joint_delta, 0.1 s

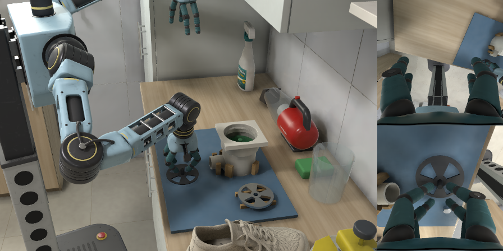R joints -34 60 25 127 -107 88 37, 328 -353 40, 5 20 -98, -96 27 0, 21, tips 19 -19 131, 19 19 131, -19 19 131, -19 -19 131. L joints 109 1 -77 58 -80 111 -29, 493 -22 346, 0 0 -100, 0 -100 0, 112, tips 19 66 131, 19 -66 131, -19 -66 131, -19 66 131. Torso joints 753. Camera -80 -1257 790, 37 77 -53, 90 -43 0

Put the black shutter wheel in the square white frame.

R497496499500492494502501t500500500i500501500m500501500r500500500
